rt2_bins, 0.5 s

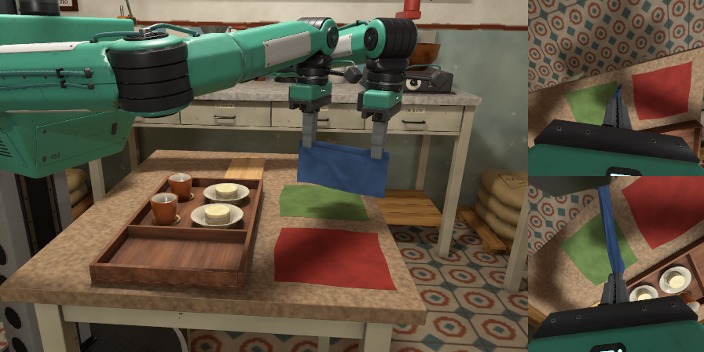R 560 209 152, -1 0 -100, -5 -100 0, 2. L 705 201 151, 0 1 -100, -5 -100 -1, 2. Base. Camera 851 -586 373, -42 84 -34, 89 45 1

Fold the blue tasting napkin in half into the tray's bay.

0 128 128 128 128 128 128 255 128 128 128 128 128 128 255 128 128 126
